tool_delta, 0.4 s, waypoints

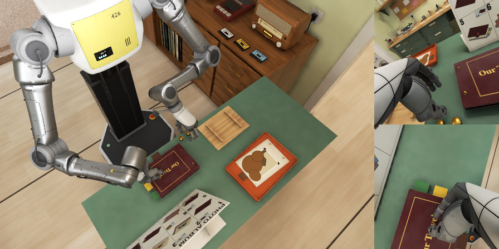R -108 1056 340, 67 70 24, -66 71 -24, 8, tips 16 32 134, 17 65 134, 6 47 80, -11 44 71. L 11 1016 521, 3 100 -9, -84 7 55, 40, tips 14 -23 134, 26 -79 135, 7 -79 135, -11 -44 71. Base. Camera 1108, 1 87 49, 100 -1 0

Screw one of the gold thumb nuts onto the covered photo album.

R500501502500500500504t500501500i499509502m500500500r500500500 L498528508494494469501t500500500i500500500m500499500r500500500 B500500500
